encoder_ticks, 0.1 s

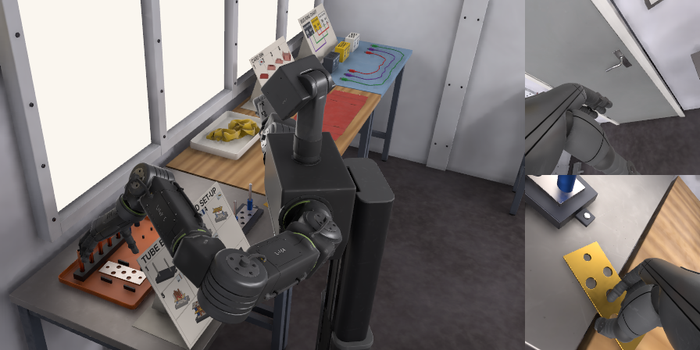R joints 19 88 -140 76 94 46 40, -39 -623 867, -25 17 -95, 79 -53 -30, 13, tips 13 21 104, 13 57 105, 6 36 62, -9 34 56, -18 33 50. L joints 118 52 -96 119 79 -81 68, 493 165 1297, 0 0 -100, -100 0 0, 81, tips 13 10 103, 18 -89 104, 3 -90 105, -11 -90 102, -24 -88 86. Torso joints 879. Base. Camera 319 1102 2071, -13 -84 -53, -99 12 4
2267,3054,459,2913,3115,2568,2504,13,13,21,104,13,57,105,6,36,62,-9,34,56,-18,33,50,3390,2641,953,3403,2942,1125,2824,81,13,10,103,18,-89,104,3,-90,105,-11,-90,102,-24,-88,86,879,0,0,2048

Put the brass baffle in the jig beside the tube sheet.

2189,3036,485,2928,3158,2616,2473,12,13,21,104,13,56,105,6,37,62,-9,34,56,-18,33,50,3392,2641,954,3402,2944,1124,2823,81,13,10,103,18,-89,104,3,-90,105,-11,-90,102,-24,-88,86,877,0,0,2048
